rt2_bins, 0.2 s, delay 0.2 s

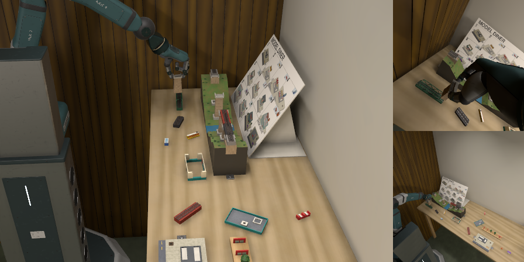R 212 -501 145, 18 0 -98, 2 -100 0, 17, tips 16 24 124, 16 66 125, 7 45 63. Base. Camera -1305 -440 867, 84 -7 -54, -8 -100 1

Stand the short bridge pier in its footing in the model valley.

0 117 96 129 129 126 119 251 128 128 128 128 128 128 128 128 128 128 128 128
